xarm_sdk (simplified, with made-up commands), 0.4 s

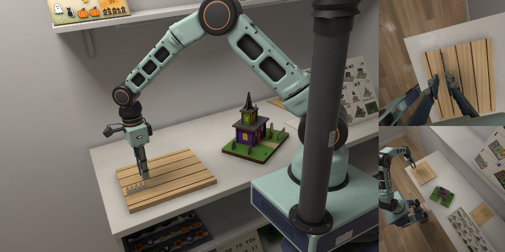R 400 383 102, -1 -1 -100, 100 3 -1, 20. Base. Camera -417 529 650, 83 -34 -44, -42 -90 -10
arm.set_servo_cartesian([400.0, 383.4, 102.4, -179.4, 0.4, 91.5])
arm.set_gripper_position(123)
base.move(0.0, 0.0, 0.0)

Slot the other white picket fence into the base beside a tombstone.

arm.set_servo_cartesian([410.6, 415.0, 87.8, -179.7, -0.3, 88.6])
base.move(0.0, -0.2, 0.0)
